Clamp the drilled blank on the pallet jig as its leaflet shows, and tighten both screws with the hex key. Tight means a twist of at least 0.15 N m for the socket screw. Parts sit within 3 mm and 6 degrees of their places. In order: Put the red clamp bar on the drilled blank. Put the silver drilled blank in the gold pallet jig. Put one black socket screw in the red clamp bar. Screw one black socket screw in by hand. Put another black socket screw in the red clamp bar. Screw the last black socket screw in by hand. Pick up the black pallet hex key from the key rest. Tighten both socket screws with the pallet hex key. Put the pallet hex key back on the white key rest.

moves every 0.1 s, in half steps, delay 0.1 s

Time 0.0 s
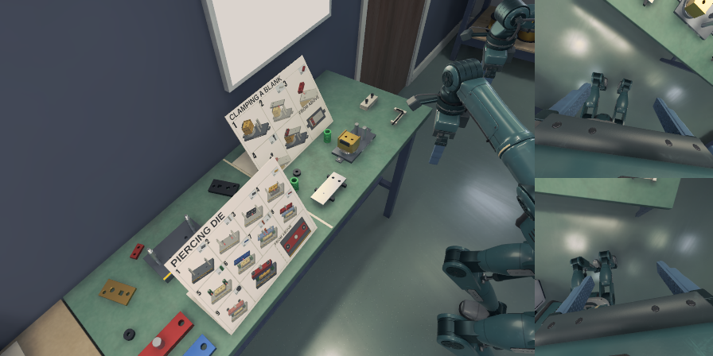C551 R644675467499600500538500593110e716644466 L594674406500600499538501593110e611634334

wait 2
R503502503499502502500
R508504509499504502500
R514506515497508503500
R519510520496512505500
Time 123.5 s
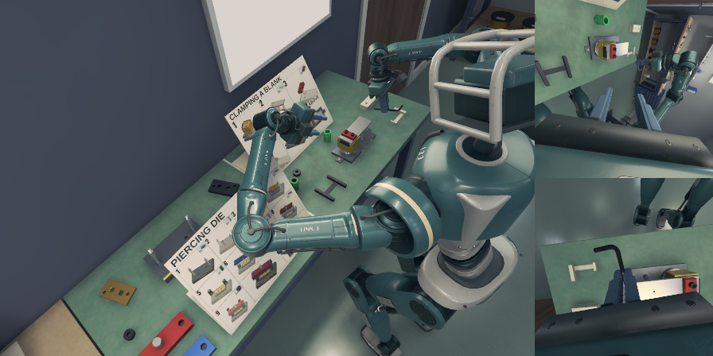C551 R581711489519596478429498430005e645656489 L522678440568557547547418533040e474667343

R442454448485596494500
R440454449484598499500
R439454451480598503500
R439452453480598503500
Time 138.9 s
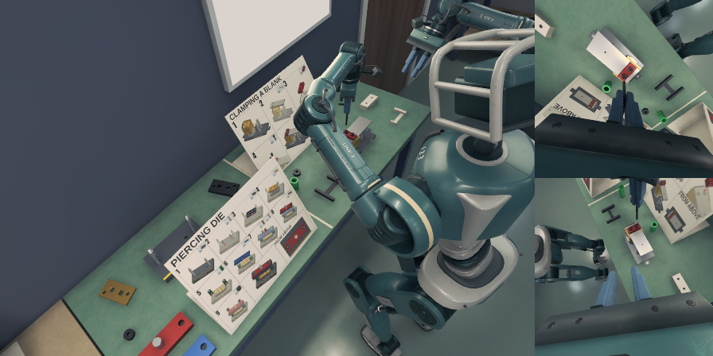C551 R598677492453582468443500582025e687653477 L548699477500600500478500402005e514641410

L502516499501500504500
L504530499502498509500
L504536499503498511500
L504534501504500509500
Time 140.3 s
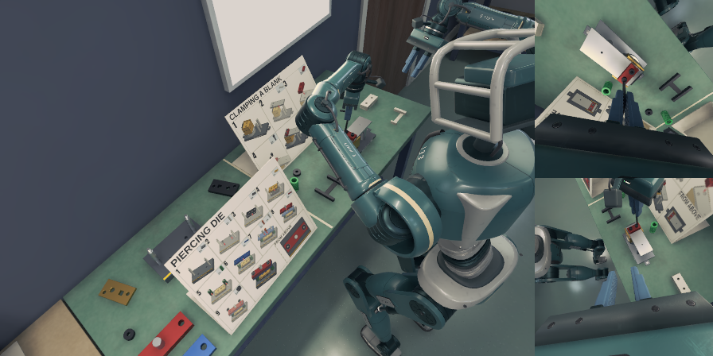C551 R598677492453582468443500582025e687653477 L549706477492600502469499405005e515643411

L502504501496538501500
L502504501498540501500
L502504499498540501500
L502504499496538499500
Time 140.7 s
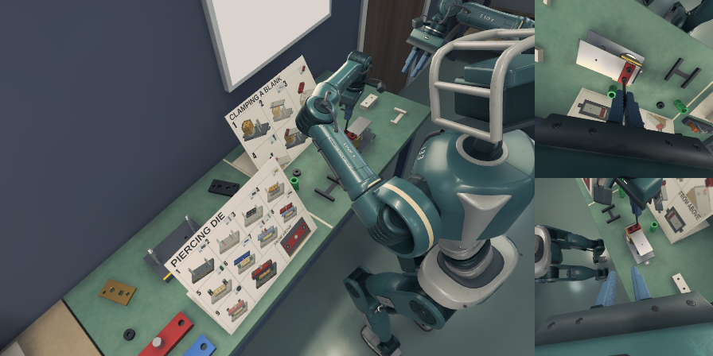C551 R598677492453582468443500582025e687653477 L549706477492600502444497417005e515644412

L504504499496538499500
L502504501496540501500
L502504501496540501500
L502506501496540501500
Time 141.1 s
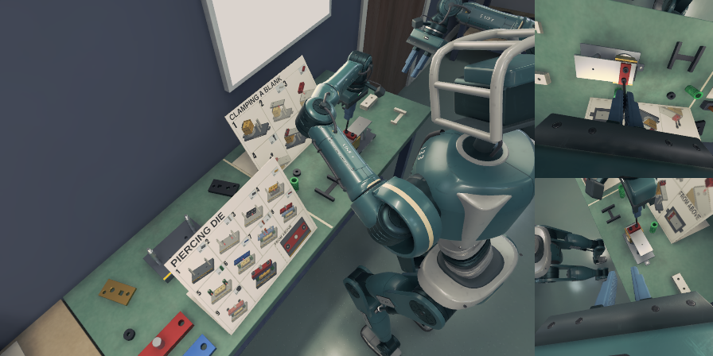C551 R598677492453582468443500582025e687653477 L549706477492600501424495436005e515645412

L502504501498540499500
L502504501498538499500
L502504501496538499500
L502506501496540501500
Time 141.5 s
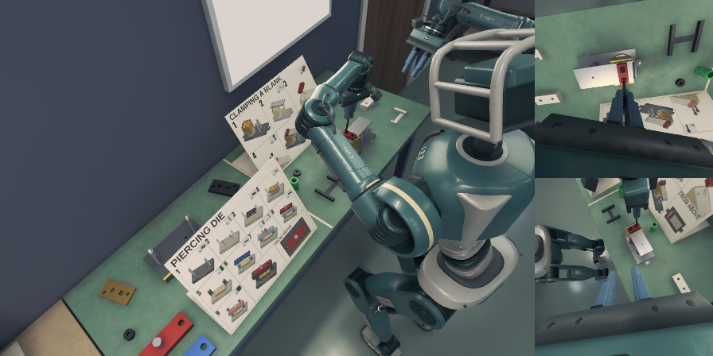C551 R598677492453582468443500582025e687653477 L550706478492600502408493462005e514646412

L502504501496540501500
L502504499496540499500
L502504499496538499500
L502506499496538501500
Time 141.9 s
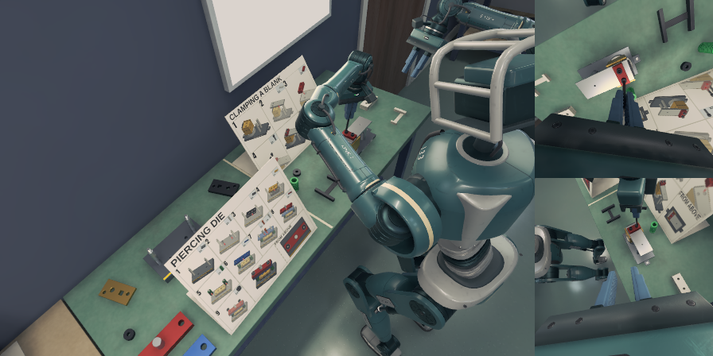C551 R598677492453582468443500582025e687653477 L550706478492600502401493486005e514647413

L502504501498540501500
L502504501496540499500
L502504501496540499500
L502504499496538499500
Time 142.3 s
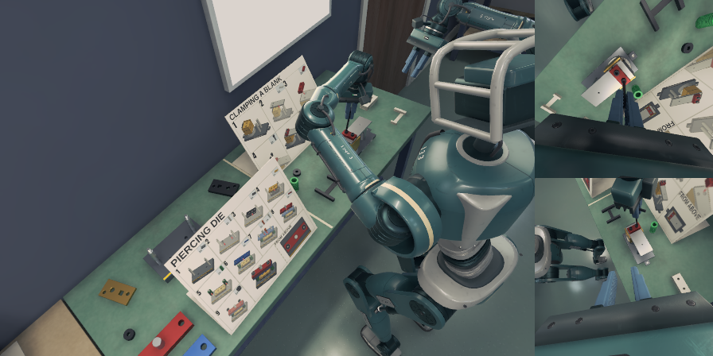C551 R598677492453582468443500582025e687653477 L550706478492600501401492514005e514648413

L502504499498540499500
L501506498496540499500
L498504499496540501500
L496504501496538501500
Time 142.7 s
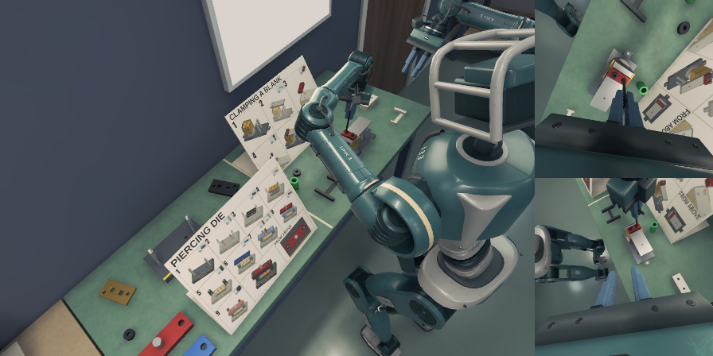C551 R598677492453582468443500582025e687653477 L550706478492600502411492544005e513649413

L496504501496538501500
L496504499498538501500
L499504498498540501500
L501504498496540501500
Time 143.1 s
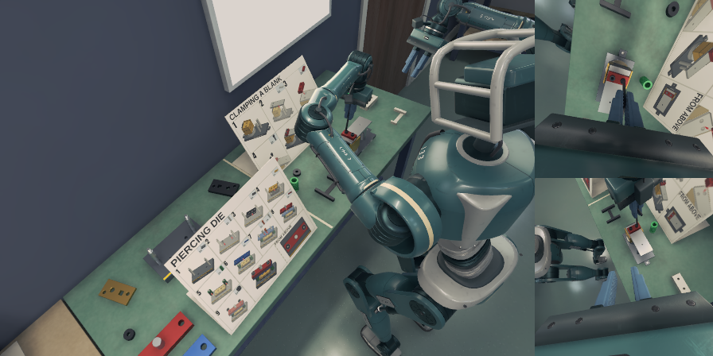C551 R598677492453582468443500582025e687653477 L550706477492600502426493567005e513650413

L502504499496538501500
L505506497496538501500
L505506497496540501500
L503504497496540501500
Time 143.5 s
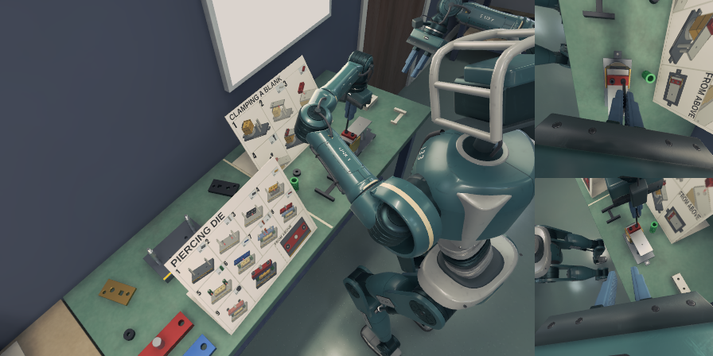C551 R598677492453582468443500582025e687653477 L550706477492600502444494583005e513650413

L503504497496540499500
L502504499496538499500
L502504499496540499500
L502504499496540499500
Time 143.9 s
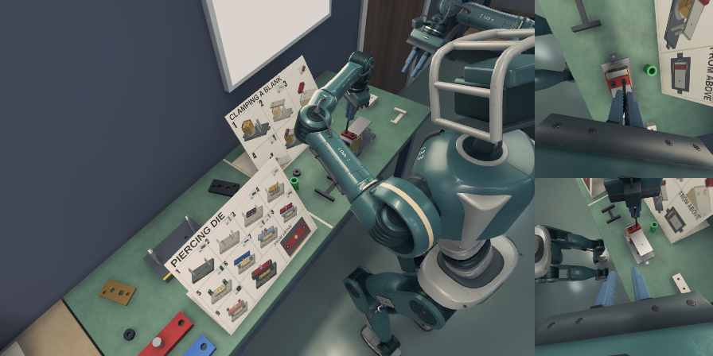C551 R598677492453582468443500582025e687653477 L550706477492600502469496595005e513651413

L502504499496540499500
L502504499496538499500
L504504499496538501500
L503504497496540501500
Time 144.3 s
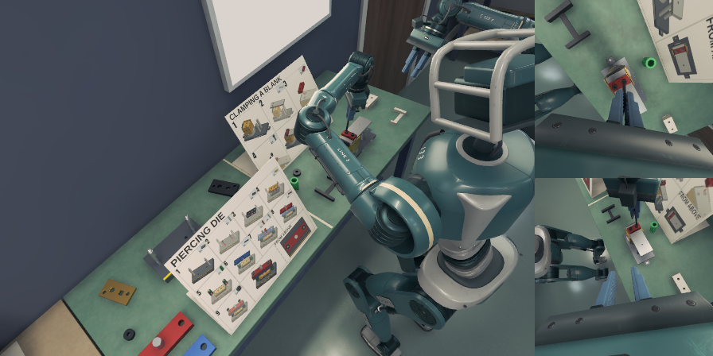C551 R598677492453582468443500582025e687653477 L550707477492600502496498600005e513652413

L503504497496540499500
L501502498496540499500
L500502500494538498500
L498504499494538498500
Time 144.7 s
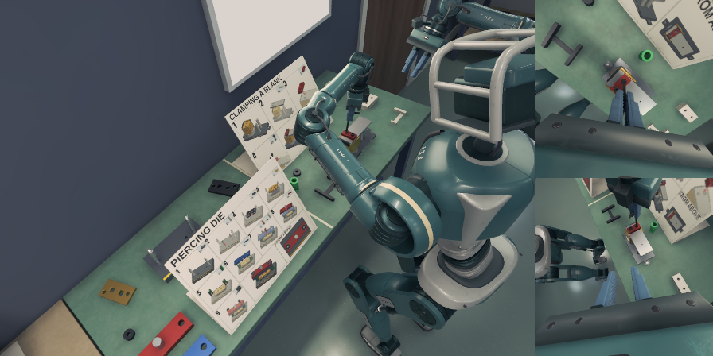C551 R598677492453582468443500582025e687653477 L550707477492600502525500597005e512653413

L500500500500498500500
hold
hold
hold
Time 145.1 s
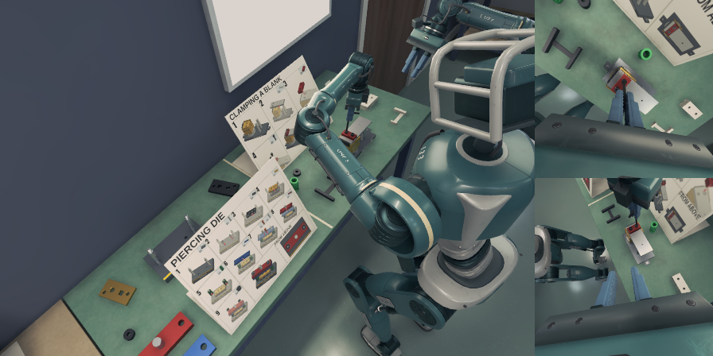C551 R598677492453582468443500582025e687653477 L550707477492600502524500597005e512653413

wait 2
L498502501501502498500
L496504501500502494500
L496506501498506491500
L496508501498512493500
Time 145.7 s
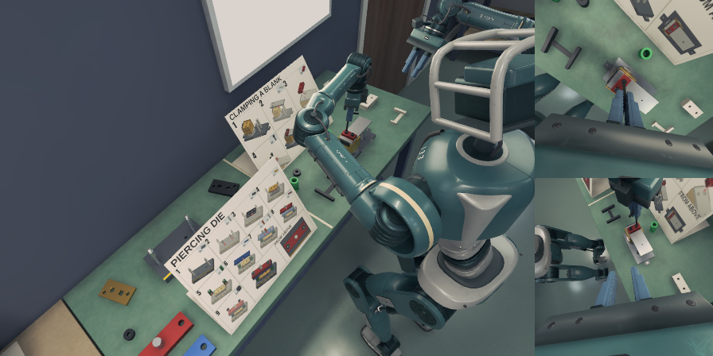C551 R598677492453582468443500582025e687653477 L550708477496600501526500597005e511654413

L496510501498518493500
L496510501498520493500
L496508501499522496500
L498508499498522499500
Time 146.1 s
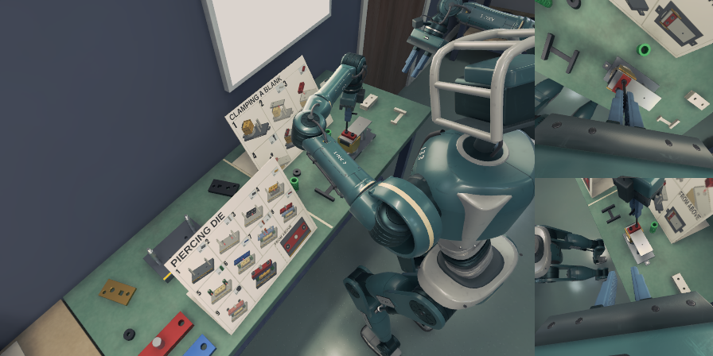C551 R598677492453582468443499582025e687653477 L549707477500600500538499592005e510655412

L498508499500516500500
hold
L498508499500504500500
hold
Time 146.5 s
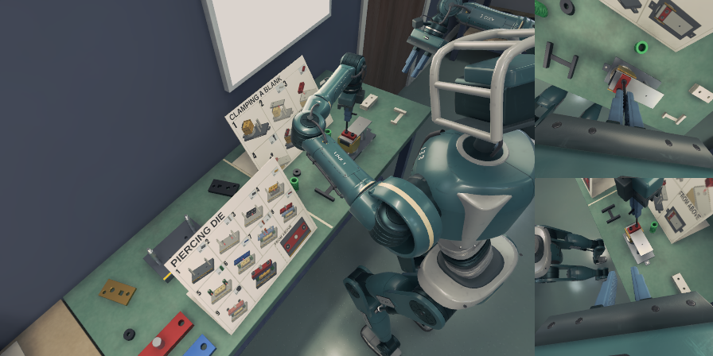C551 R598677492453582468443500582025e687653477 L549707477500600500544500590005e510656412

hold
L498508499500496500500
L498508499498490499500
L498508499498486499500
L500506500498484501500
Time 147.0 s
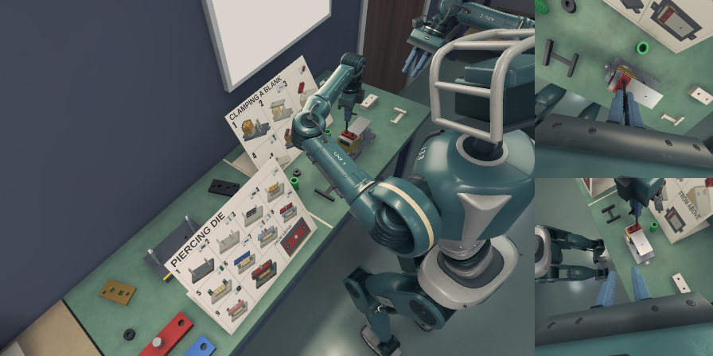C551 R598677492453582468443500582025e687653477 L549707477501600500539500592005e510656412

L500496500499488502500
L498480499500496500500
L495470494508504494500
L493474488515510490500
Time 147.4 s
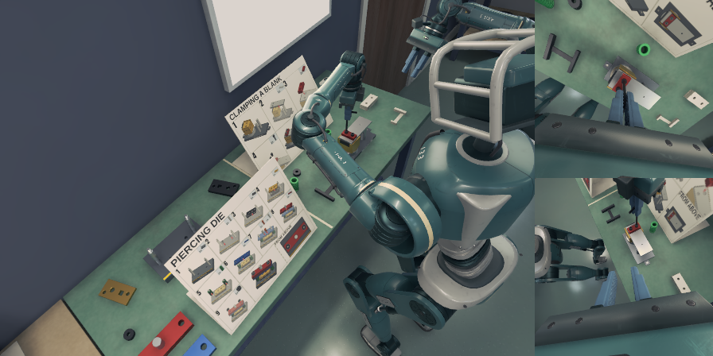C551 R598677493453582468443500582025e687653477 L549704477502600502536498593005e508654411

R486500492 L491478481524518482500
R464502479 L489476474531524473500
R439504466 L483470466541532466500
R420504454 L481464457549538460500
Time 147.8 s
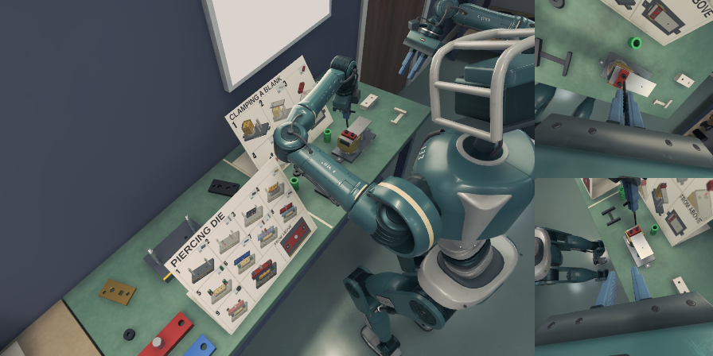C551 R591678489453582468443500582025e683652478 L546699471521595522548470582005e492658397

R407504446 L480462453552540459500
R402504442 L482460453551538461500
R402506442e426466518 L485464460545534465500
R402506444 L487470465537528471500
